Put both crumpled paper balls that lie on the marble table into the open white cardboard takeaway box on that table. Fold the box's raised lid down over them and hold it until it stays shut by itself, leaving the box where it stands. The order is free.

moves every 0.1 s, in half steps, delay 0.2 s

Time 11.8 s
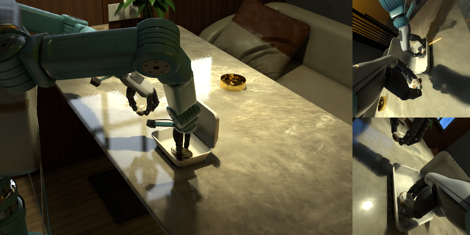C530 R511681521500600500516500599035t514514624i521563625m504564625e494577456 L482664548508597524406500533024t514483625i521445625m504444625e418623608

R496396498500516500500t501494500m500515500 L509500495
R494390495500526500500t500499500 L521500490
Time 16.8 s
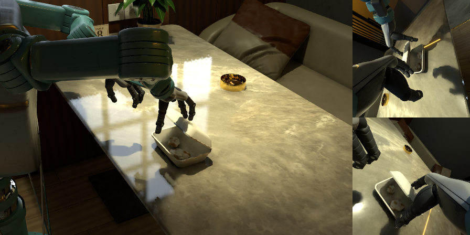C530 R503658519501600500570499572096t515488623i521604625m504607625e489574438 L468654544508597524406500533053t515487624i521419625m504419625e419615611

R477530488e505500513
R485526492e505498515
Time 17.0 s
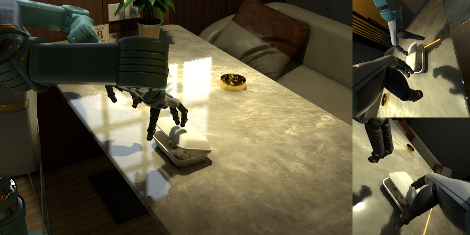C530 R499661516501600500570499572096t515488623i521604625m504607625e489577436 L468654544508597524406500533053t515487624i521419625m504419625e419615611

R486522495e505504511
R491520493e503508506
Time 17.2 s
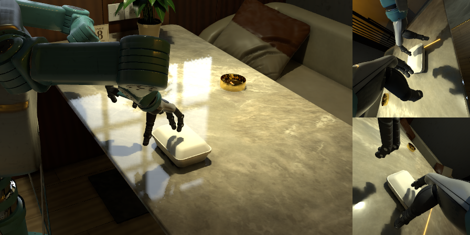C530 R496665515501600500570499572096t515488623i521604625m504607625e489577437 L468655544508597524406500533053t515487624i521419625m504419625e419616611

R493518493e503504506
R496510496 Le502494500
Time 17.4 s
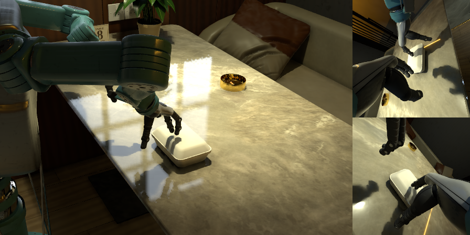C530 R495667514501600500570500572096t515488623i521604625m504607625e490577438 L468654544508597524406500533053t515487624i521419625m504419625e419615610

R498504498
hold
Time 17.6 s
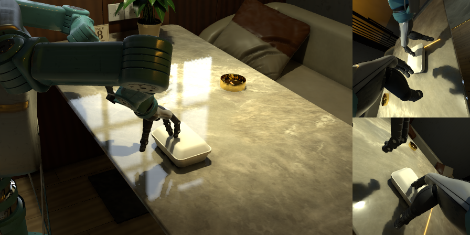C530 R494669513500600500570500572096t515488623i521604625m504607625e490578438 L468655544508597524406500533053t515487624i521419625m504419625e419616611

hold
hold
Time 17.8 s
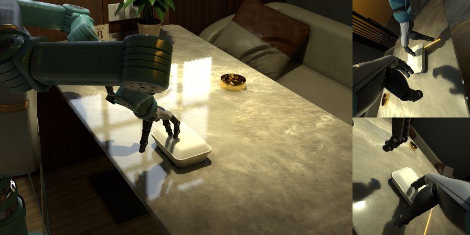C530 R494669513500600500570500572096t515488623i521604625m504607625e490578438 L468654544508597524406500533053t515487624i521419625m504419625e420615611

Rm501499500
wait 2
R500490502 Lt500506500i500495500m500494500
R500474502 Lt500511500i500489500m500488500
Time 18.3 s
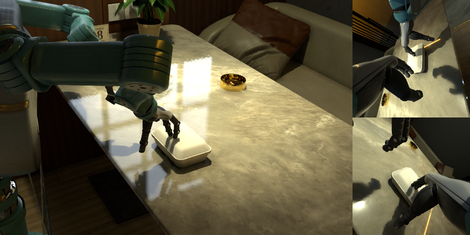C530 R494669513500600500570500572096t515488623i521604625m504606625e490578438 L468655544508597524406500533053t515487624i521419625m504419625e420615611

R504450500 Lt500516500i500484500m500484500
R508430501 Lt500517500i500484500m500482500
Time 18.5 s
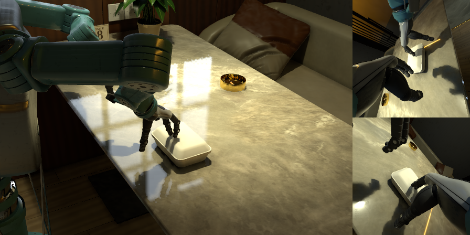C530 R494668513500600500570500572096t515488623i521604625m505606625e490577438 L468655544508597524406500533058t515490624i521417625m504417625e420615611

R511420507 Lt500515499i500488500m500485500
R513422515 Li500492499
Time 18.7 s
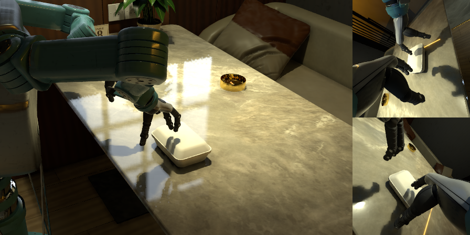C530 R494662513501600500570500572096t515488623i521604625m505606625e489574437 L468655544508597524406500533079t515500624i521406626m504406625e420615611

R510444517 Lt500504499i500496499
R509468513
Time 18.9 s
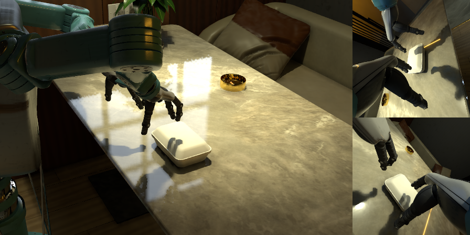C530 R496653514501600500570499572096t515488623i521604625m505606625e486567435 L468654544508597524406500533096t515510624i521397625m504396625e420615611

R505486507
R502494502
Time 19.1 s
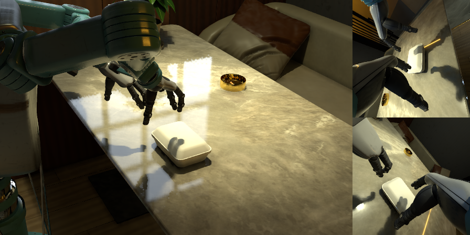C530 R497648516500600500570500572096t515488623i521604625m505606625e484562436 L468655544508597524406500533096t515512623i521395624m504394625e420615611

hold
hold
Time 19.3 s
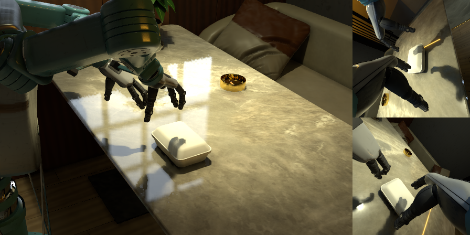C530 R497647517500600500570500572096t515488623i521604625m505606625e483560437 L468655544508597524406500533096t515512623i521395624m504394625e420615611

hold
hold
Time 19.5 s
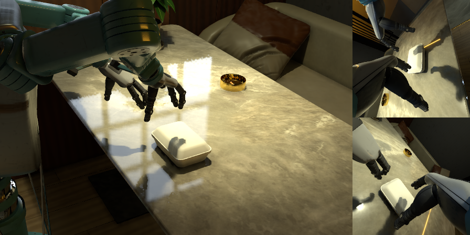C530 R497646517500600500570500572096t515488623i521604625m505606625e483560437 L468655544508597524406500533096t515512623i521395624m504394625e420615611

hold
hold
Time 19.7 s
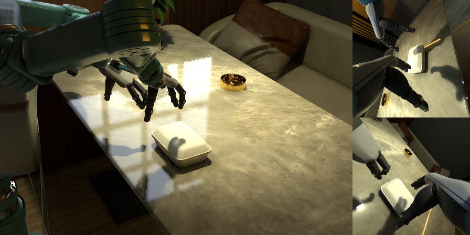C530 R497646517500600500570500572096t515488623i521604625m505606625e483560437 L468655544508597524406500533096t515512623i521395624m504394625e420615611

hold
hold
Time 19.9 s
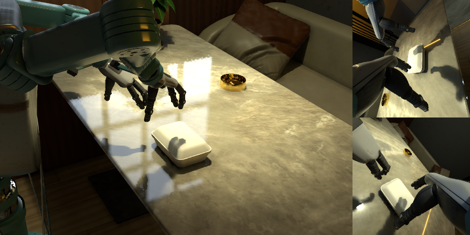C530 R497646517500600500570500572096t515488623i521604625m505606625e483560437 L468655544508597524406500533096t515512623i521395624m504394625e420615611

hold
hold
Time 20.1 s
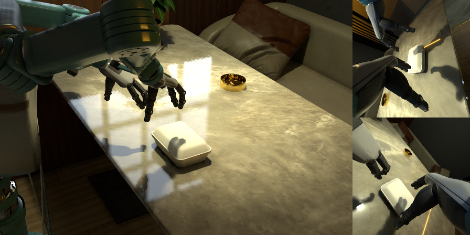C530 R497646517500600500570500572096t515488623i521604625m505606625e483560437 L468655544508597524406500533096t515512623i521395624m504394625e420615611

done
